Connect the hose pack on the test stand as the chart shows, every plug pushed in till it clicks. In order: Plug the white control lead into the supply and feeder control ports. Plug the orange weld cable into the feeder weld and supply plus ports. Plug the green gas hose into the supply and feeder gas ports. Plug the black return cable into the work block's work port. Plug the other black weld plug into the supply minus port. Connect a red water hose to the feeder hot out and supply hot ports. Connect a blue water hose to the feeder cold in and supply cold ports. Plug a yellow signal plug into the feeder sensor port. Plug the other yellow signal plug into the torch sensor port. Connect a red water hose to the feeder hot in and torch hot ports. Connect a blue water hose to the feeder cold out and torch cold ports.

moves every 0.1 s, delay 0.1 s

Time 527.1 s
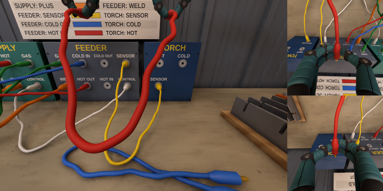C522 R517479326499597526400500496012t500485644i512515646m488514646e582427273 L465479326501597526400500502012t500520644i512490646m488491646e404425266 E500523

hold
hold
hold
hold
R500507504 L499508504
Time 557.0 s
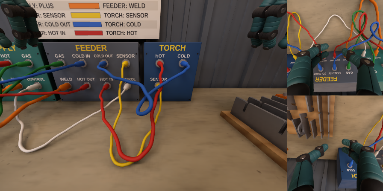C522 R567495304498598519401500486034t500474645i512525646m488525646e624443249 L434495306503598519401500516033t500526645i512475647m488476646e377442250 E500523

R523497468500499500500 L479497468501502500500
R515498478500499500500 L485498479
R507499489 L492498490500501500500
L497499497
hold
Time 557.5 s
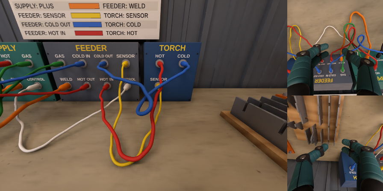C522 R576493291497598521401500484034t500474645i512525646m488525646e632443229 L426494293504598521402500519033t500526645i512475647m488476646e368442232 E500523

R500500501
hold
hold
hold
hold
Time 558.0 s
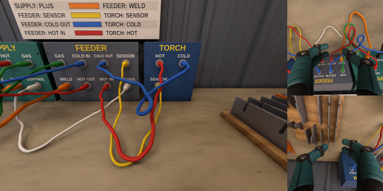C522 R576493291497598520401500484034t500474645i512525646m488525646e632443230 L426494293504598521402500519033t500526645i512475647m488476646e368442231 E500523

hold
hold
hold
hold
hold
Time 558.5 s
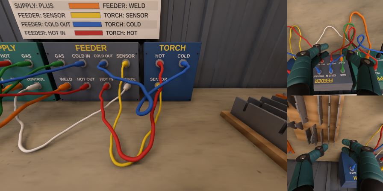C522 R576493291497598520401500484034t500474645i512525646m488525646e632443230 L426494293504598521402500519033t500526645i512475647m488476646e368442231 E500523

done
